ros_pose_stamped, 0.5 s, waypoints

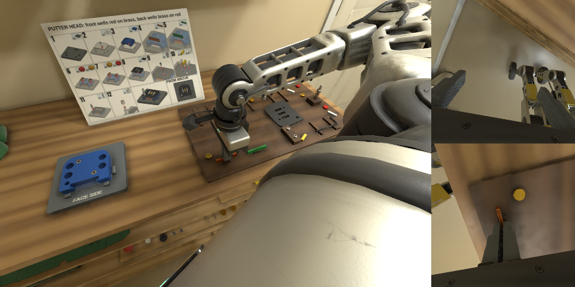R 275 -264 46, 0 0 -100, 93 -36 0, 3. L 310 341 224, 0 0 -100, -7 -100 0, 110. Base. Head -44 51. Camera 95 -53 435, 46 -43 -78, -69 -72 0
right_pose: {position: {x: 0.2751, y: -0.2645, z: 0.0463}, orientation: {x: -0.826, y: -0.564, z: 0.001, w: 0.000}}
right_gripper: {position: 0.0029}
left_pose: {position: {x: 0.3105, y: 0.3415, z: 0.2238}, orientation: {x: -0.999, y: 0.034, z: 0.001, w: 0.001}}
left_gripper: {position: 0.1100}
base: {forward: 0.0000, left: 0.0000, turn_left: 0.000}
head: {pan: -0.762, tilt: 0.890}

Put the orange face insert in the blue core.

right_pose: {position: {x: 0.3040, y: -0.2184, z: 0.0804}, orientation: {x: -0.826, y: -0.564, z: 0.000, w: 0.000}}
right_gripper: {position: 0.0000}
head: {pan: -0.759, tilt: 0.889}
